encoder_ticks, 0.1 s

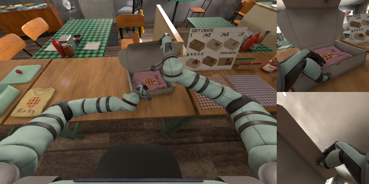R joints 57 45 -48 110 -15 -72 105, 635 -120 299, 93 6 -35, 35 2 94, 0, tips 13 31 105, 18 43 106, 4 45 105. L joints 55 30 -68 112 24 -82 141, 479 -57 65, 24 -60 -76, -97 -20 -14, 30, tips 13 -18 104, 18 -60 105, 4 -61 105. Torso joints 229. Base. Head 0 47. Camera 145 0 542, 57 0 -82, 0 -100 0
2697,2557,1501,3299,1874,1234,3242,0,13,31,105,18,43,106,4,45,105,2677,2388,1269,3325,2318,1119,3656,30,13,-18,104,18,-60,105,4,-61,105,229,0,0,2048,2048,2583

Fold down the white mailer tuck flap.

2696,2557,1500,3298,1864,1236,3246,0,13,47,99,17,33,102,3,43,105,2679,2380,1263,3310,2309,1128,3658,30,13,-18,104,18,-61,105,4,-60,105,229,0,0,2048,2048,2583
